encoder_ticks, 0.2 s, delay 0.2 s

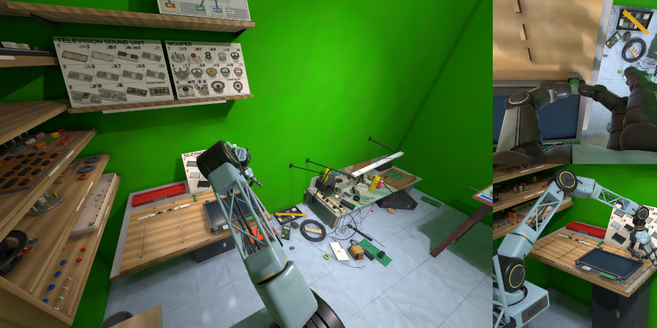R joints -11 58 -41 77 35 57 56, 845 -192 67, 0 -9 -100, -1 -100 9, 10, tips 0 -18 158, 30 96 176, 0 15 160, -30 107 171. Torso joints 507. Base. Camera 21 167 840, 77 -34 -54, -40 -91 0
1917,2706,1576,2928,2450,2694,2687,10,0,-18,158,30,96,176,0,15,160,-30,107,171,507,0,0,2048

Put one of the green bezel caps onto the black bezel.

1920,2711,1579,2926,2451,2691,2687,0,0,-8,152,30,95,176,0,-1,151,-30,108,170,506,0,0,2048
